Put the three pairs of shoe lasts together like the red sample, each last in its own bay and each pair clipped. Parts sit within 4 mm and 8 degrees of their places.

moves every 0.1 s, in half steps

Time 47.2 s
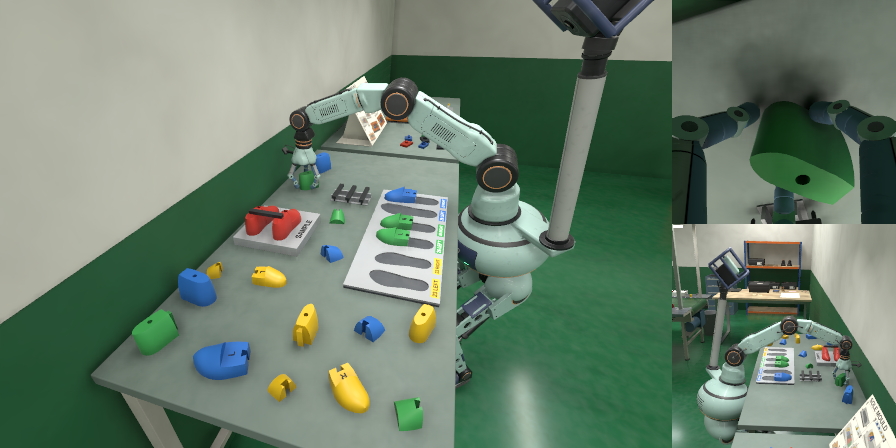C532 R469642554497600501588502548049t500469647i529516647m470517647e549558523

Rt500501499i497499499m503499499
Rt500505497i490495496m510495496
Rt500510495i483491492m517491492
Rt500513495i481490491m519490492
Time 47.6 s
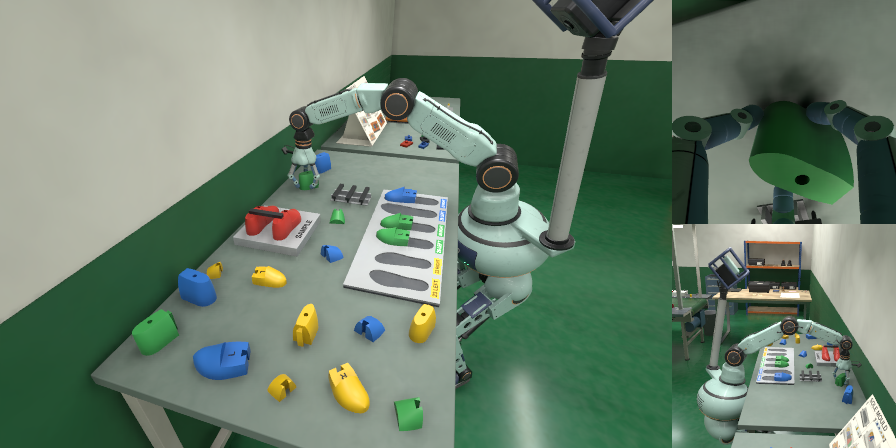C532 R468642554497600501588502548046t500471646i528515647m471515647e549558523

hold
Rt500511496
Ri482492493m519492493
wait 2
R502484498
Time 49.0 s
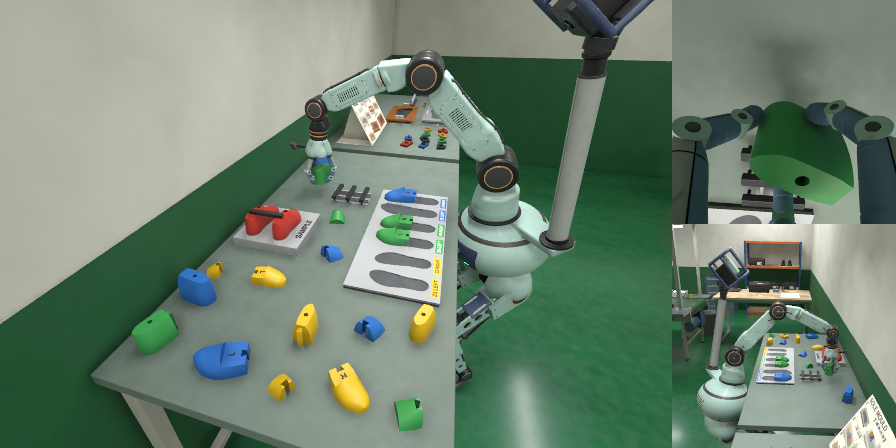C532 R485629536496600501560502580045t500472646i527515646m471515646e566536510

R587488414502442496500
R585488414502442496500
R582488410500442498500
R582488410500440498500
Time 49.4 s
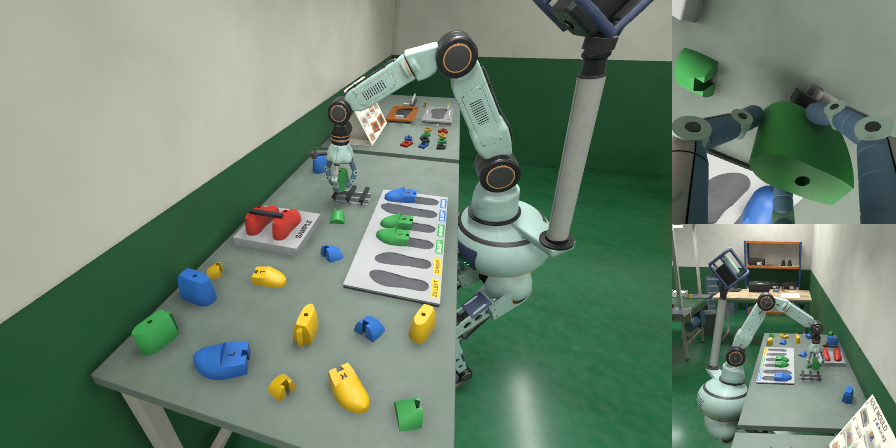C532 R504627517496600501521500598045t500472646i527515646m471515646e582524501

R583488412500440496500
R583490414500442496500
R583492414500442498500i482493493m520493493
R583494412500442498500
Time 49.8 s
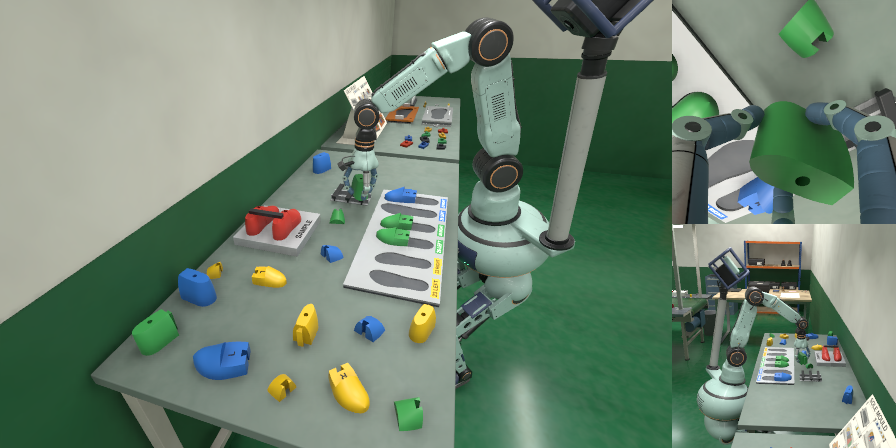C532 R522625497497600500476499597045t500472646i527515646m471515646e599517496

R583496412500442498500
R583498412500440498500
R585500412498442496500
R584500410498442496500
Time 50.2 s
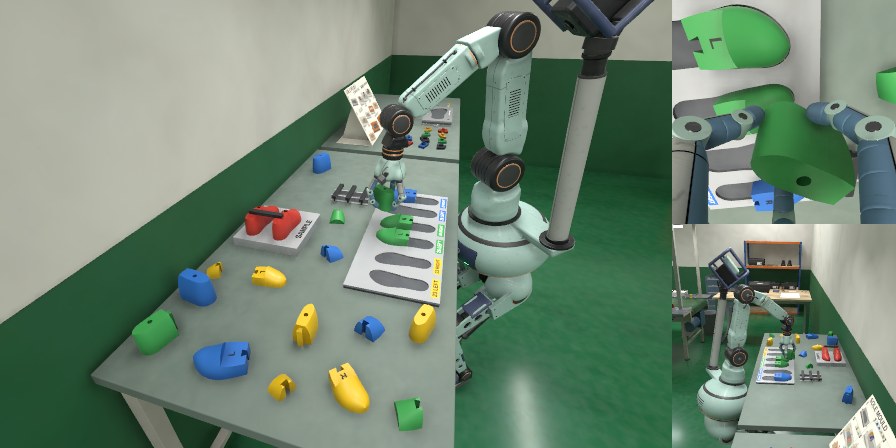C532 R541625478497600500436498577045t500472646i528515646m472516646e612514497

R581500413500442498500
R581498413500442498500
R575500417498446498500
R560510432498456498500i480493492m519492492
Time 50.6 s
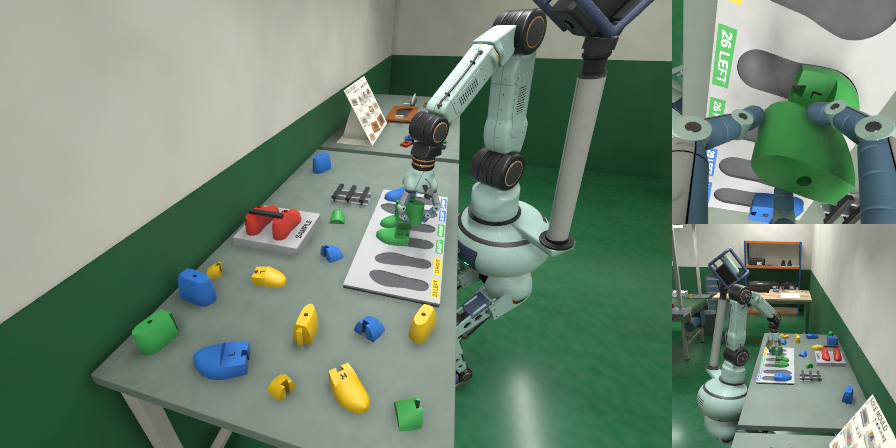C532 R559625459498600500410498543045t500472646i528515646m472516646e617513503

R542520452498470498500
R524526474498482498500
R511528487
R502518496498498498500
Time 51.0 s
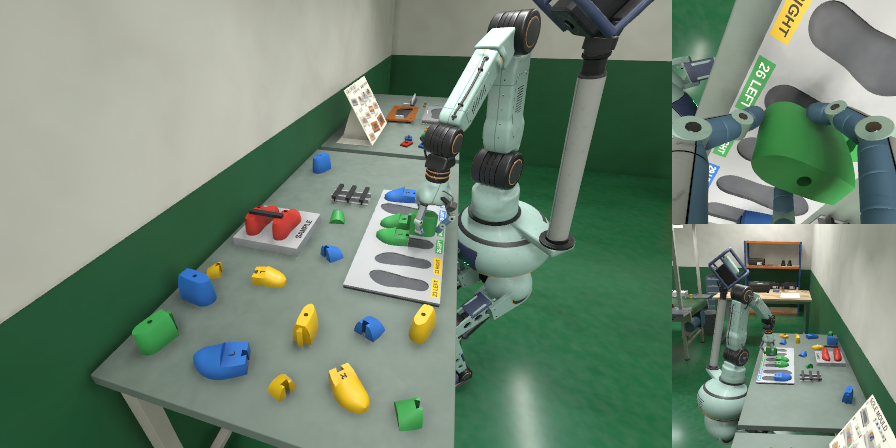C532 R565630453498600499404499528045t500472646i527515646m471516646e614513501

R500506498
hold
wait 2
R500500500t500509497i480493493m520493493
R500502500502500500500
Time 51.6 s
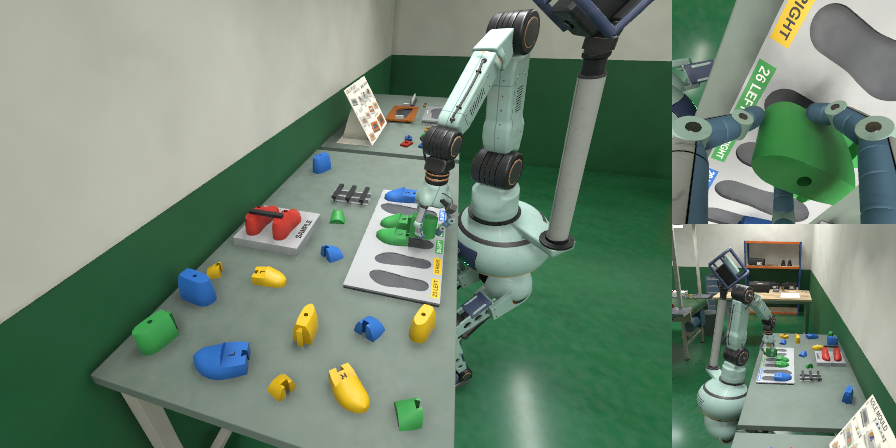C532 R565631453499600498404499528045t500472646i527515646m471516646e614513501

R500504500
R500506500
R500508500
R500508500
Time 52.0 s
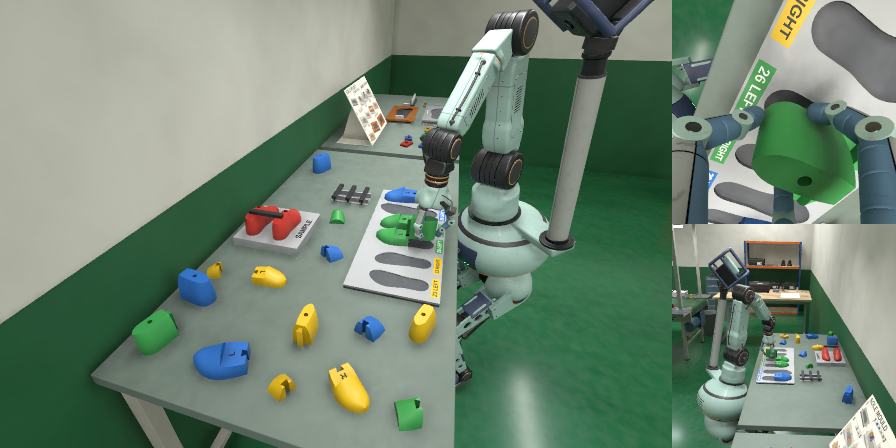C532 R565633453499600499404499528045t500472646i527515646m472516646e612514500

R500506500
R500506500
R500508500
R500508500
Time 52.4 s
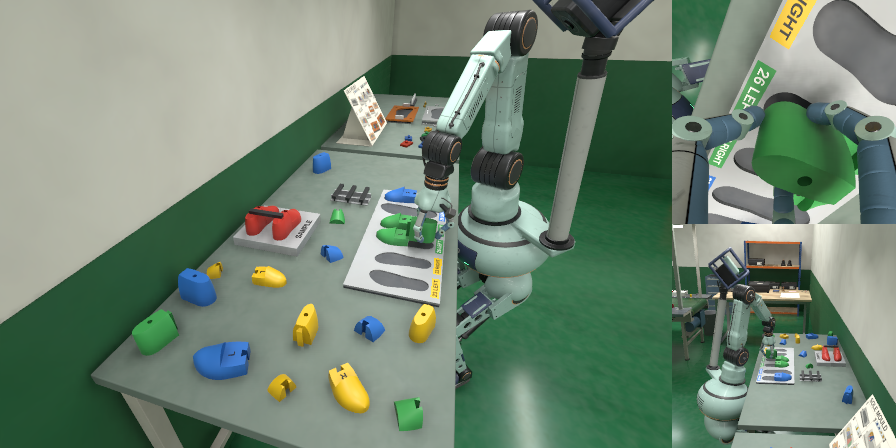C532 R565635453499600499404499528045t500472646i527515646m472516646e611514499

R500508500
R500508500
R500508500i479494492m521493492
R498510500
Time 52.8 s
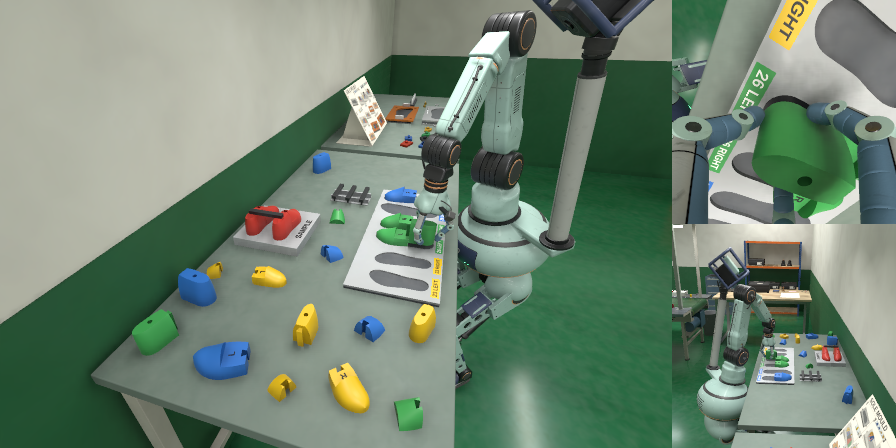C532 R565637453499600499404499528045t500472646i527516646m472516646e610514498

R498510500
R500510500
R500508500
R500508500
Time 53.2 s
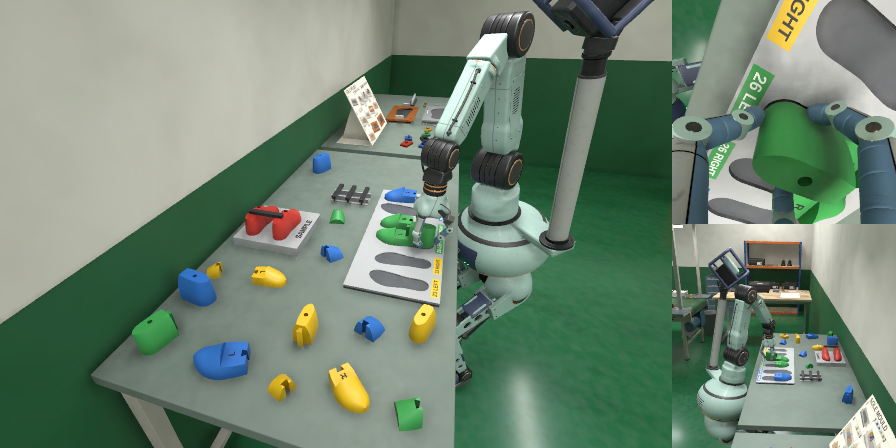C532 R565639452499600499404499528045t500473646i527516646m472516646e609514496

R500508500
R500506500
R500504500
hold
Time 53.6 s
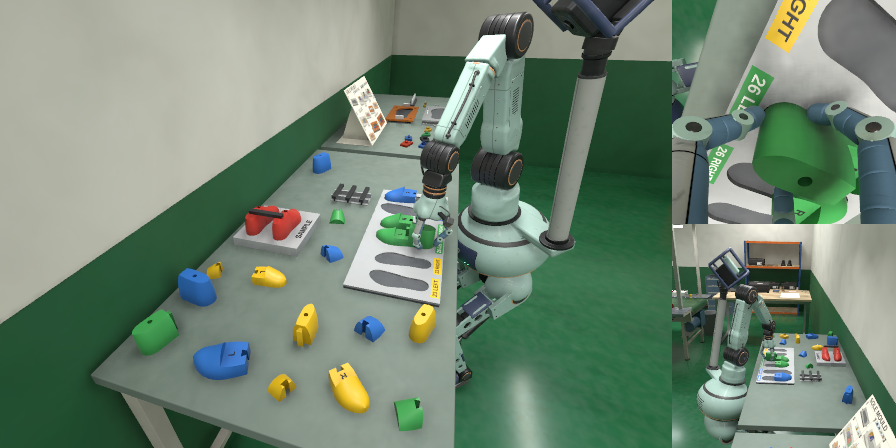C532 R565641452499600499404499528045t500473646i527516646m472516646e607515496

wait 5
Rt500508497i480493492m521494492
Rt500507498i481493493m519493493
Rt500503499i490497497m510497497
Rt500499500i500501500m500500501
Rt500498500i502501500m498501500
Rt500496500i503502500m496502500
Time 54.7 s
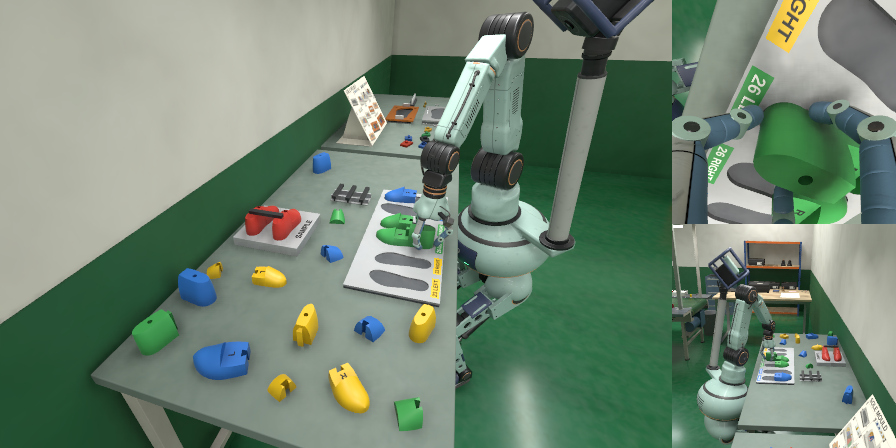C532 R565640452499600499404499528049t500471646i530517647m470516647e608515496

Rt500491501i505503500m494504500
Ri505503500m494504500
Ri502502500m495504500
Rm496503500
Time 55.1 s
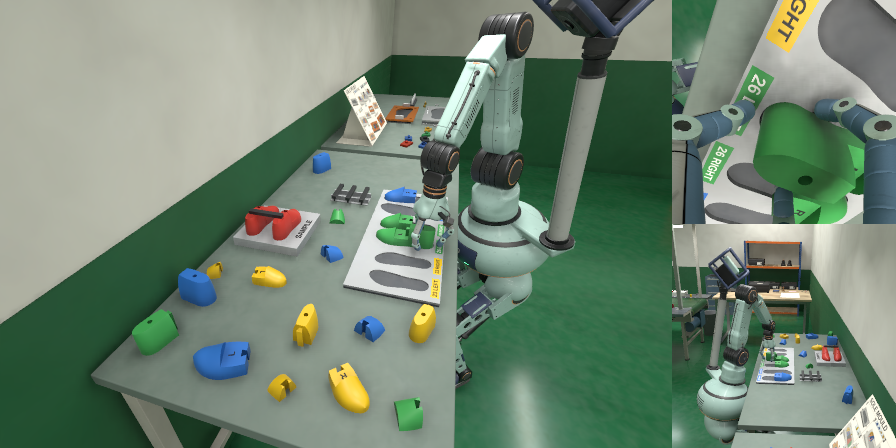C532 R565641452499600499404499528062t500462647i534520647m464520646e608515496

R500492500t500499500m497503500
R500476500
R500452500500502498500m503499500
R500428502m504497500
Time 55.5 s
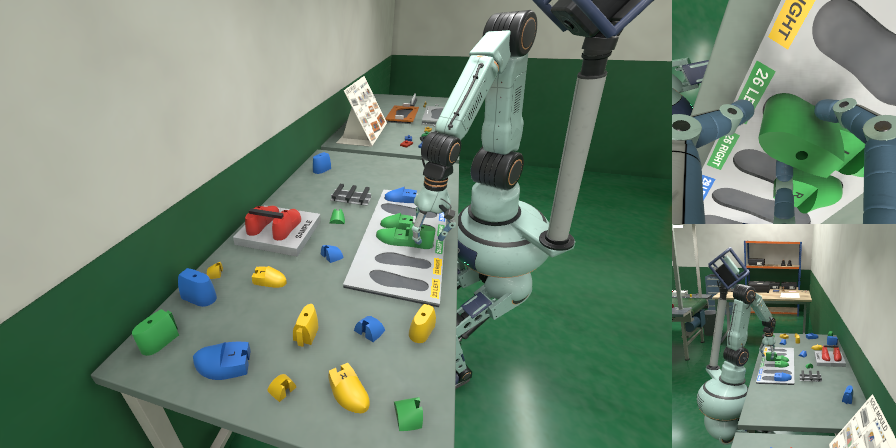C532 R565633453500600499404500529064t500462647i533520647m464522646e611514499

R493426511500504500500
R486444523500508500500t500499500i501500500m501499500
R472468547500516500500
R456484570500526500500t500499500
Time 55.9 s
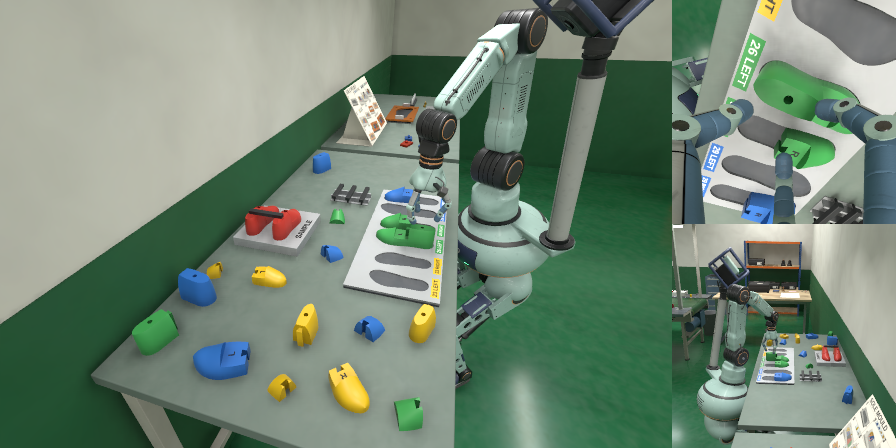C532 R560622460499600498407500538062t500461647i534520647m466520646e620513504

R445496587502534500500t500499500
R440500598502536500500t500499500
R437500604502538500500t500498500i501501500m499501500
R435500606502540502500t500499500
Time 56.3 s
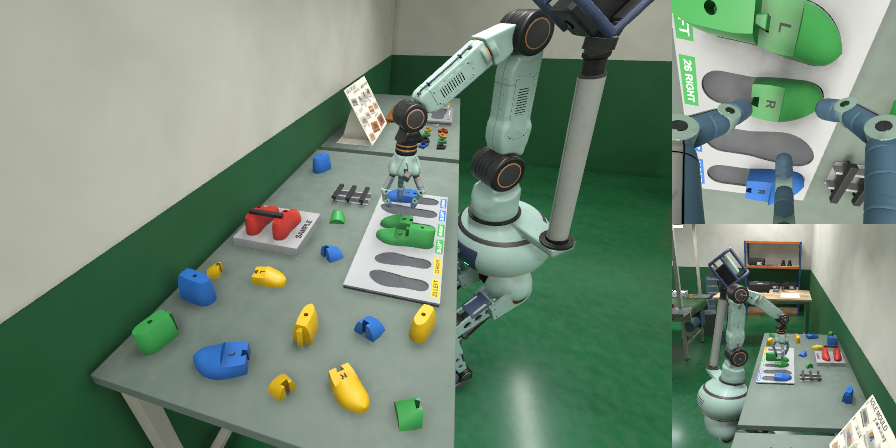C532 R547622481500600498421501562064t500460647i535520647m465520646e620513500

R435500606504540502500t500498500i502501500m498501500
R435500604504540502500t500499500
R437502604502538502500t500498500
R437500604502538502500t500499500
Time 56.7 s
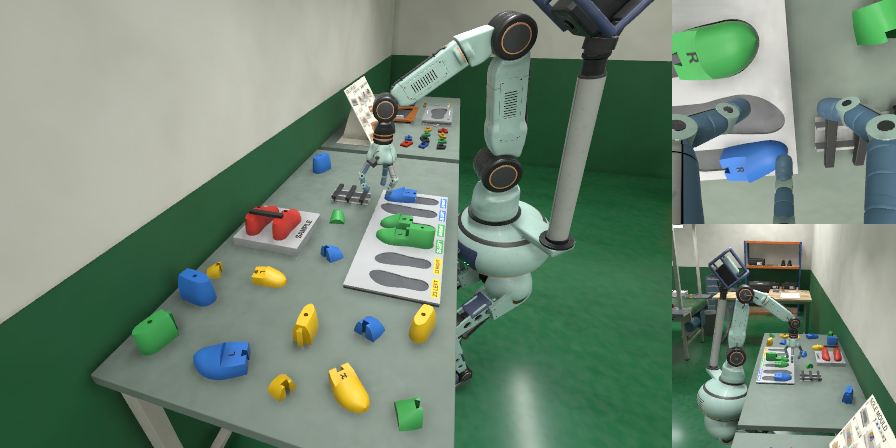C532 R533621504499600498443501582067t500458647i536521647m464521646e610514496

R437500604502540502500t500498500i502501500m499501500
R435500604502540502500t500499500i501501500
R437500604502538502500t500498500i502501500m498501500
R435502604502538502500t500499500
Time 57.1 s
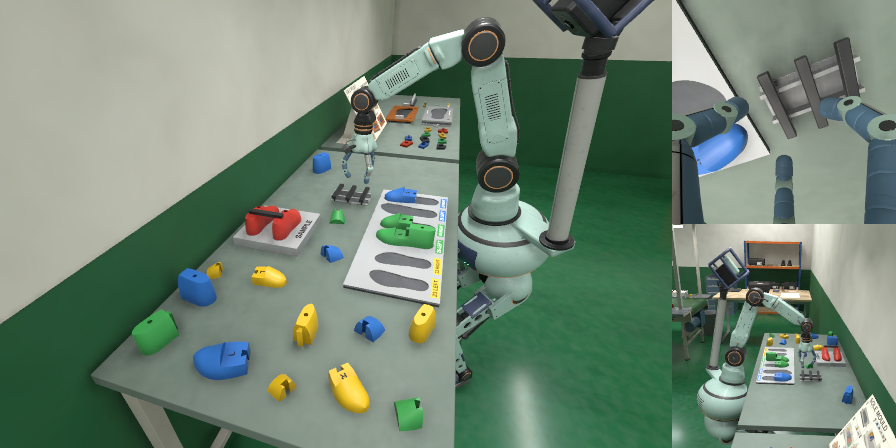C532 R519621527498600499469501595070t500456647i537522647m463522646e595518500

R435502604502540502500t500499500
R437502604502540500500t500499500
R439502604502540500500
R437502604502538502500
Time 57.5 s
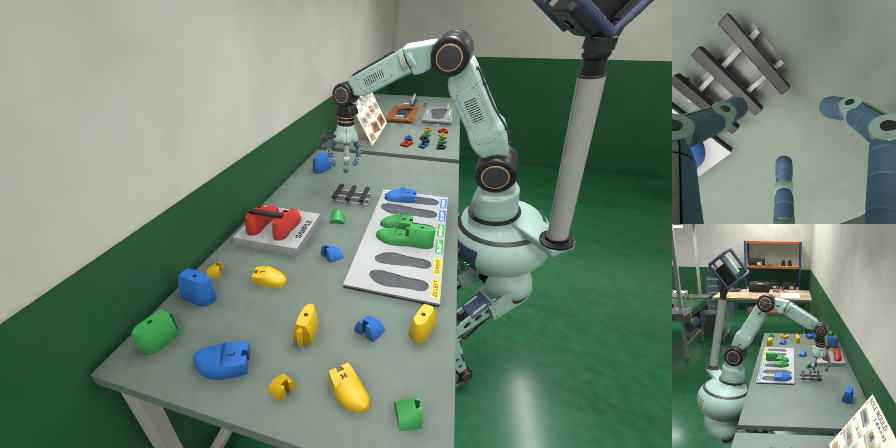C532 R506621550498600499498501600072t500456647i538522647m462522646e580525510

R435502606502538502500
R435502606502540502500
R435504606502540502500
R435504602500538502500
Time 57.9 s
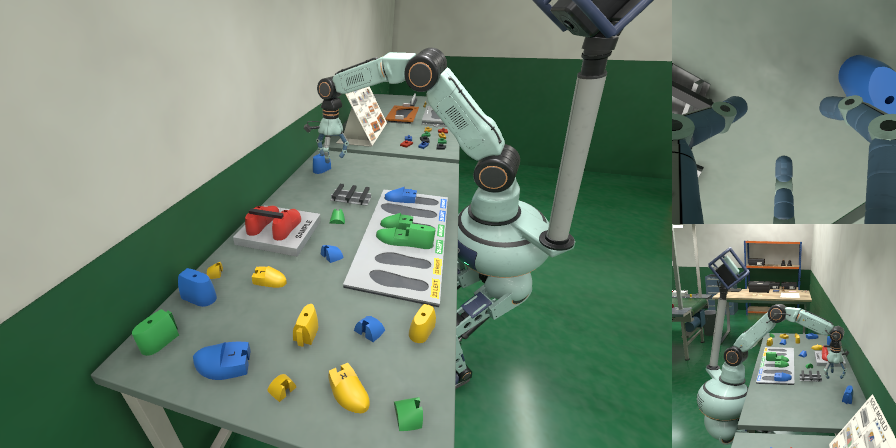C532 R492620573498600500527501596072t500456647i538522647m462522646e567538525

R436506600500538502500
R442508595500536502500
R456510572502528502500
R472516547502518502500
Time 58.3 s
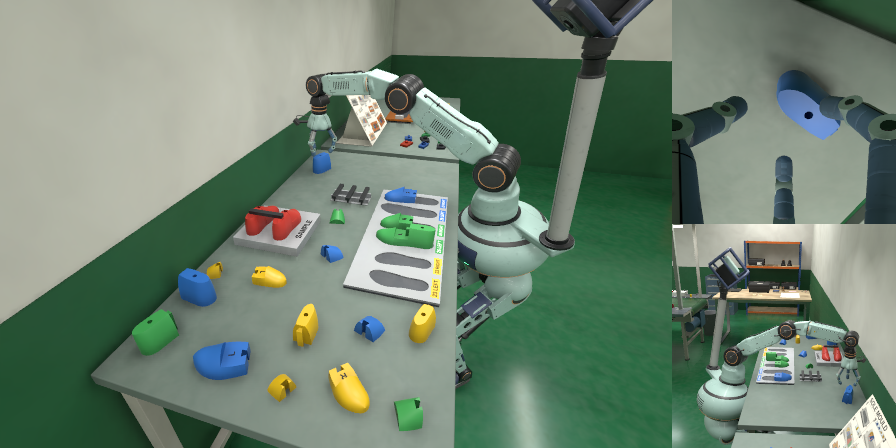C532 R482621590497600500548501588072t500456647i538522647m462522646e556558540

R484514523
R493508509500502502500
R498502502
hold
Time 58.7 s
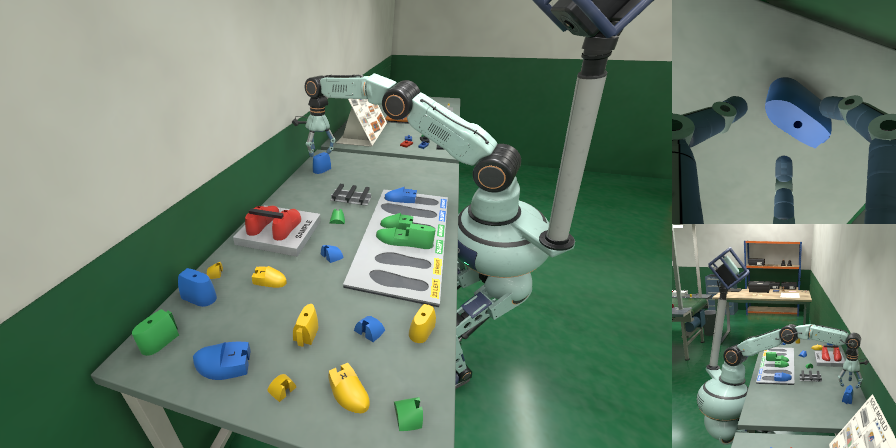C532 R480623593496600501551501586072t500456647i538522647m462522646e554563543

hold
R500506500
R500516500
R500532500
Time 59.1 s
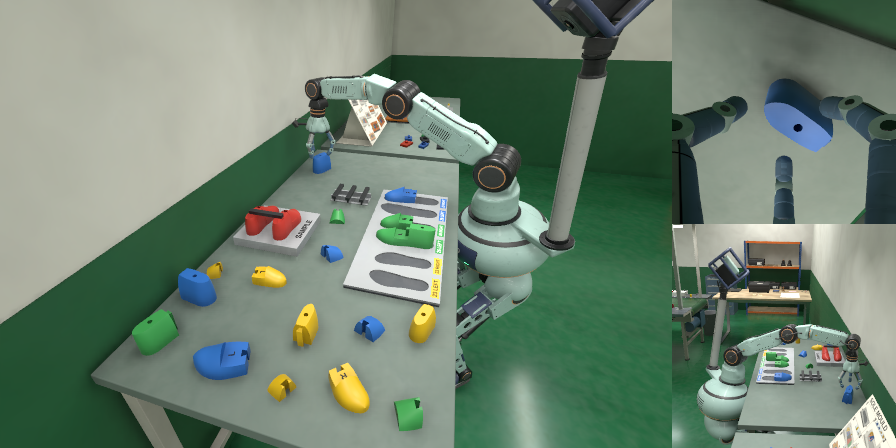C532 R480626593496600501551501586072t500456647i538522647m462522646e554563543

R502552500
R500564500
R500564498
R500550498
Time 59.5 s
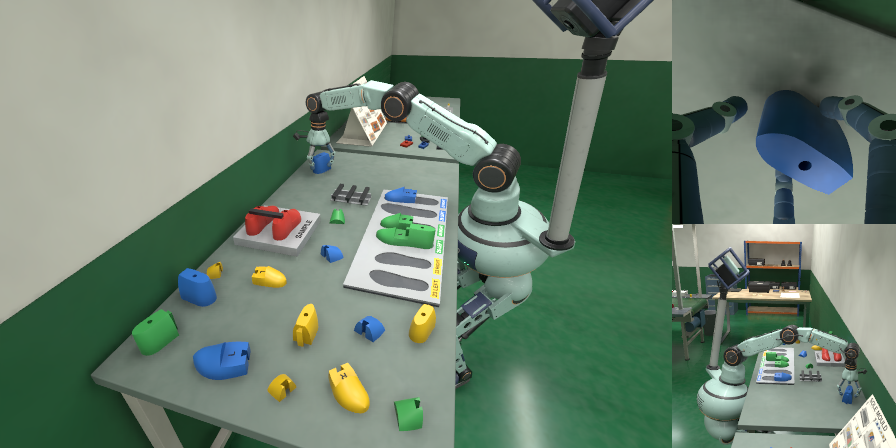C532 R480639593497600501551501586072t500456647i538522647m462522646e553564543

R500532500
R500518500
hold
hold
Rt500507500i494496500m506497500
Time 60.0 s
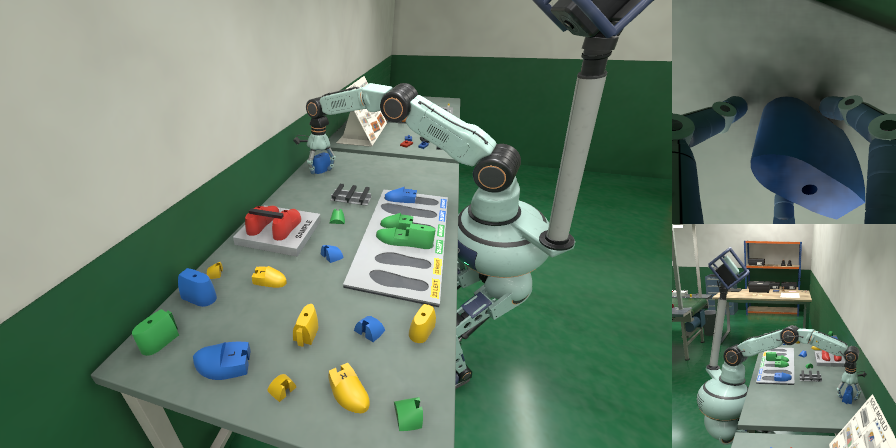C532 R480642593496600501551501586072t500456647i538522647m462522646e553565543

Rt500512500i490494500m510494500
Rt500512500i489494500m510494500
Rt500512500i489494500m510494500
Rt500500499i496499499m503499499
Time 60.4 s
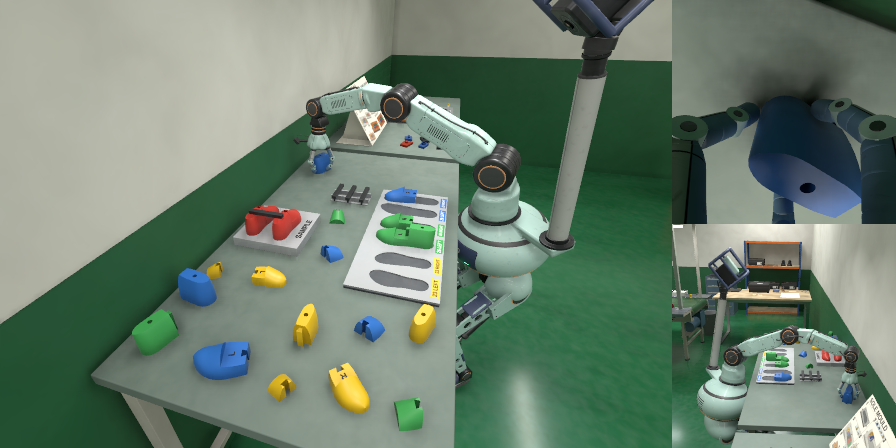C532 R480642593496600501551501586053t500468647i532517648m468517647e553565543

Rt500503498i490496496m509496497
Rt500508496i483492493m516492494
Rt500511496i481491492m519491493
hold
Ri482492494
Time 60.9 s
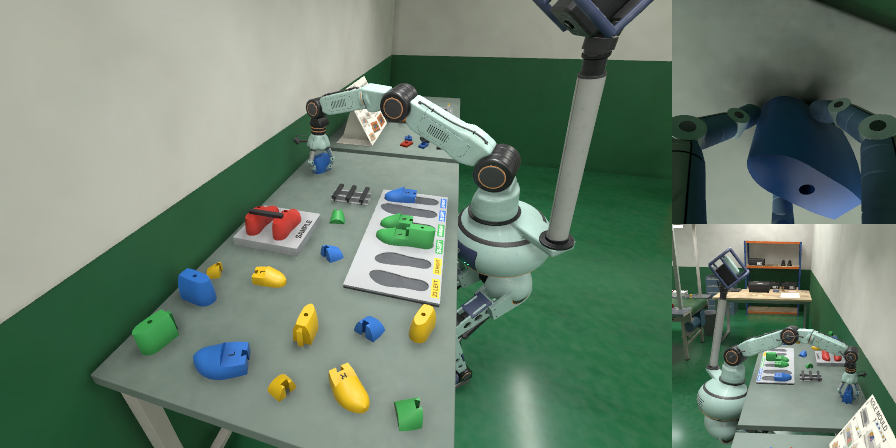C532 R480642593496600501551501586051t500469645i531516646m469516646e553565543

hold
hold
R500486502m518493494
R502470502
R510456505502496500500
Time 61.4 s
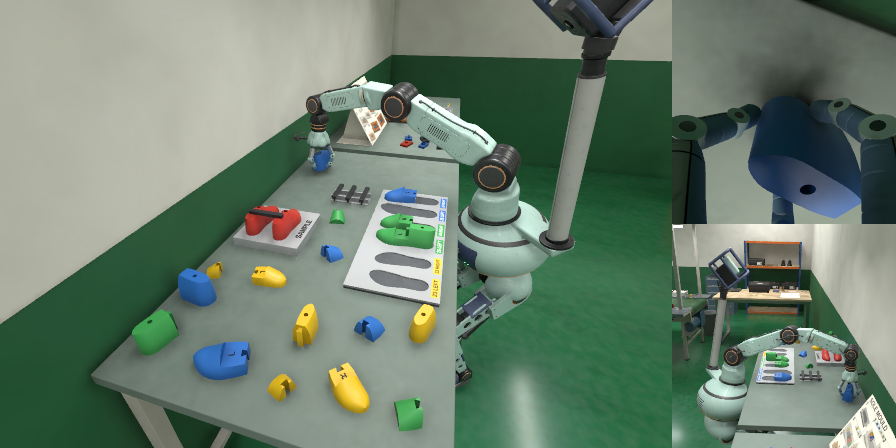C532 R480638593496600501550501586051t500469645i531516646m469516646e553564543

R521450512502490500500
R544456524500478500500
R566466538500466498500
R582474547500458498500
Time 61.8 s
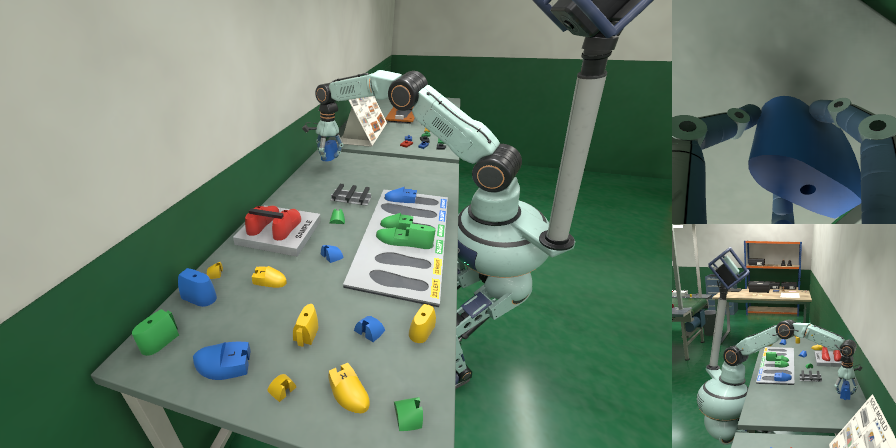C532 R491630599496600501532501595051t500469645i531516646m469516646e559556543

R593478552500452498500
R599478556502450498500
R599480556502450500500
R599480554500450498500
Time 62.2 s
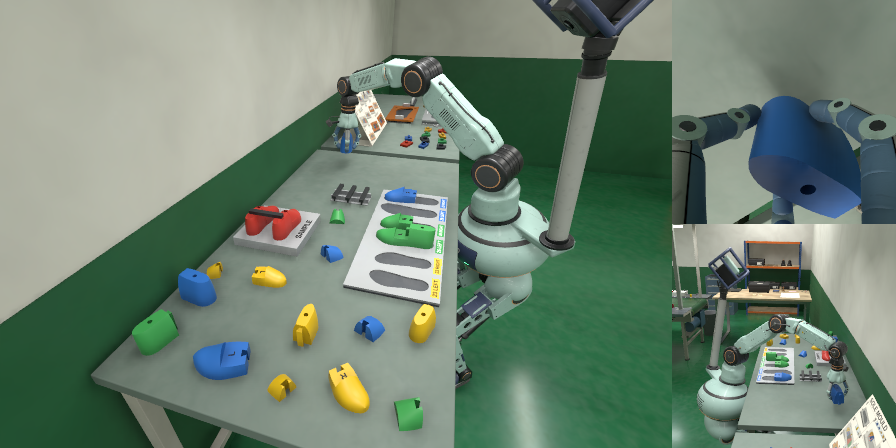C532 R513626611496600500495500600051t500469645i531516646m469516646e569546546

R599480554500450498500
R593482550502454498500m519494494
R580484543502458498500
R557486531500470498500
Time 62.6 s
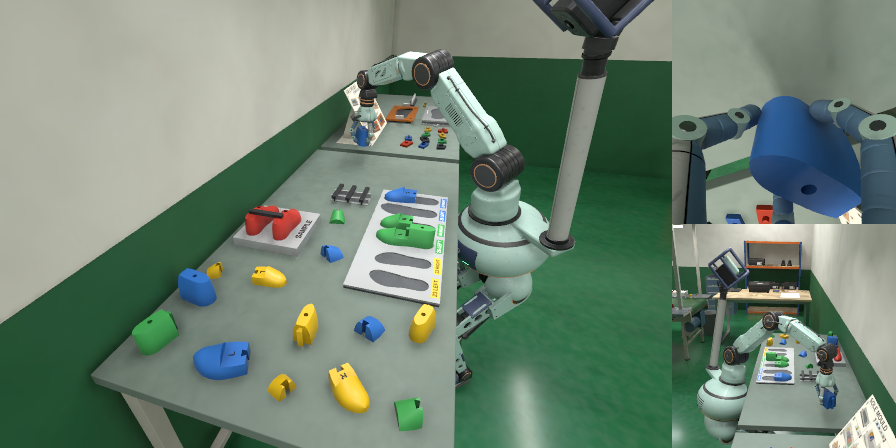C532 R532622621497600499463500593051t500470645i531516646m469516646e578541549

R536490519500482500500
R517496509
R504498502502498498500t500508498i481492493
hold
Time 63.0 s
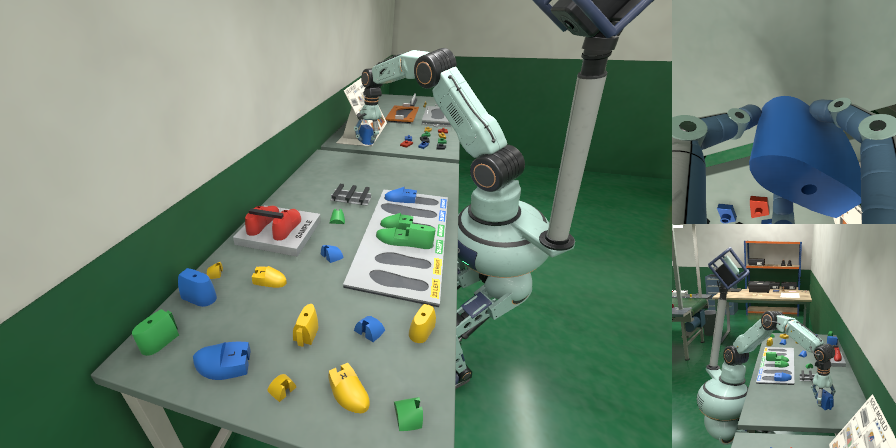C532 R535621623498600499458500591051t500470645i531516646m469516646e580540550

R498498498500500500500
R500498500
hold
R500500500
B501501500
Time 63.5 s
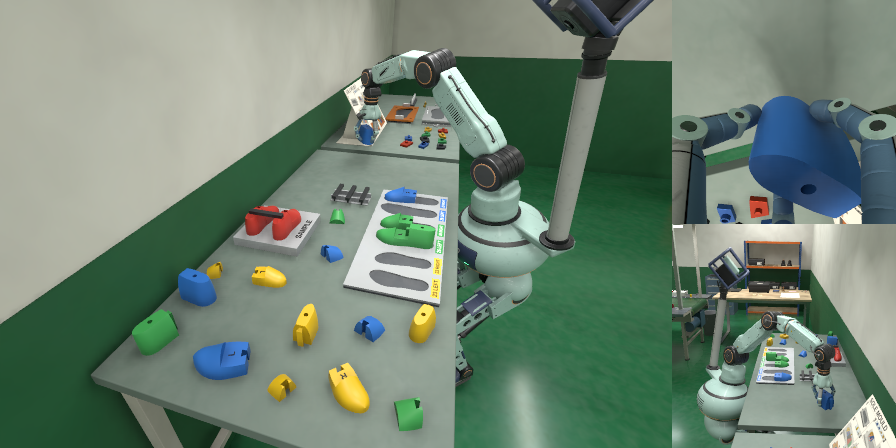C532 R535621623497600499458500591051t500470645i531516646m469516646e580540550

B501504500
B502507500
Ri480493493 B504509500
B505512500
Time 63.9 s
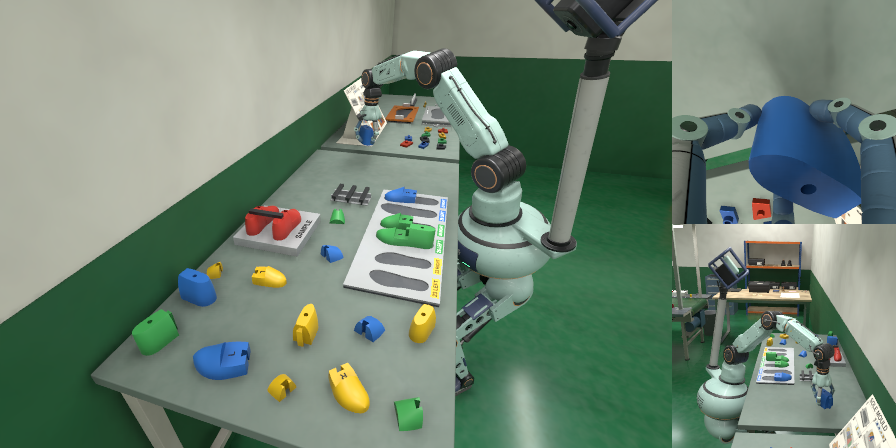C532 R535621620497600499458500591051t500470645i531516646m469516646e580540547

B506515500
B506517500
B507519500
B508521500
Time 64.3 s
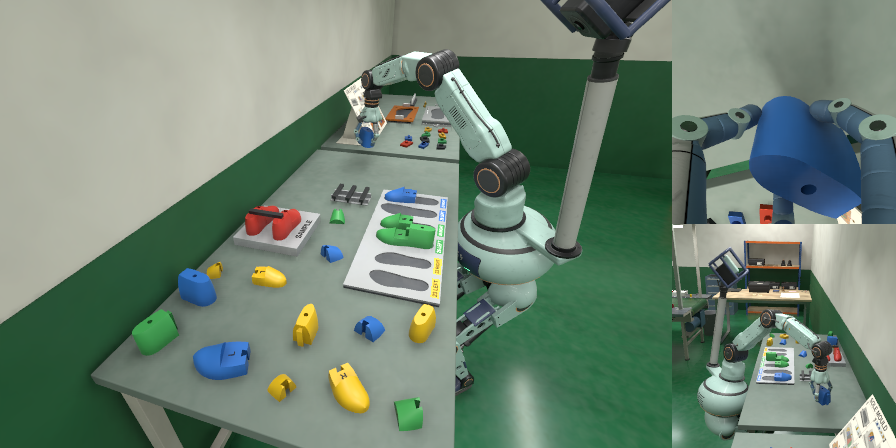C532 R535621612497600499458500591051t500470645i531516646m469516646e579540540

B509524500
B510526500
B511528500
B512530500
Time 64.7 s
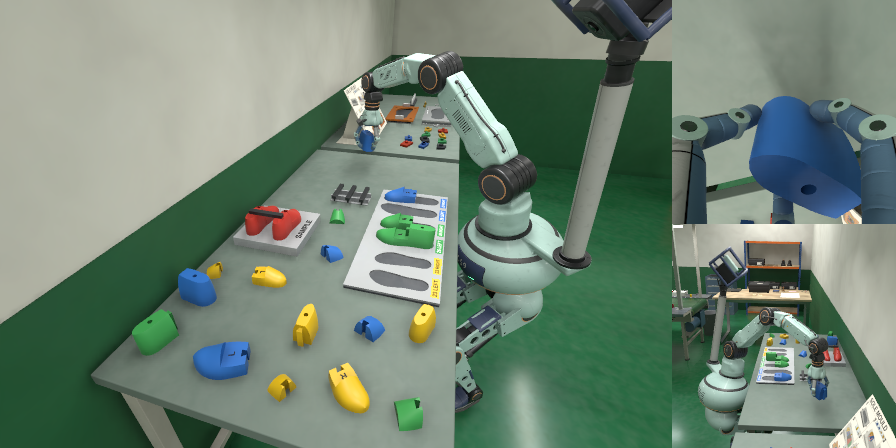C532 R534621600497600499458500591051t500470645i531516646m469516646e579540527

Rm520494493 B512532500
B512533500
B513535499
B514536499
